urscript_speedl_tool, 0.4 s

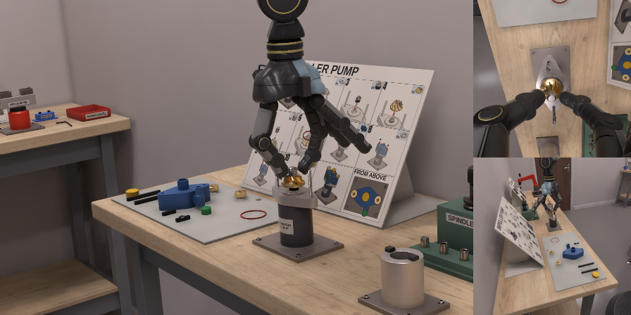R 68 336 1281, 0 100 0, 90 0 43, 20, tips 0 -22 176, 30 124 157, 0 21 178, -30 124 157. Base. Camera 1334, -2 24 97, 100 8 0

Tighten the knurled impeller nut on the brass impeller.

speedl(in_tool([0.001, -0.002, -0.005, 0.00, 0.00, -1.64]), a=5)
rq_move(221)
set_thumb([0.000, -0.003, 0.000])
set_index([0.000, 0.000, 0.000])
set_middle([0.000, 0.000, 0.000])
set_ring([0.000, 0.000, 0.000])
set_base([0.000, 0.000, 0.000])
